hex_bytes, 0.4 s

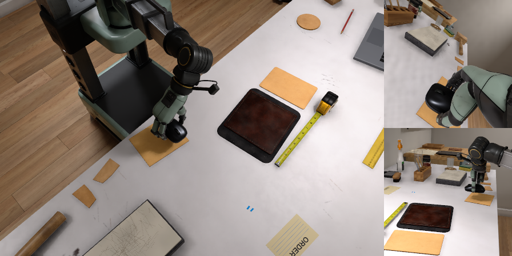R -67 778 476, 1 100 0, -74 0 -67, 54, tips 15 11 124, 23 80 125, 6 79 125, -11 43 56. Camera 844, -1 85 52, 100 1 0

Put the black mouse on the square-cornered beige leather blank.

74592D9D08027FE871970800800800800800800800800800800800800
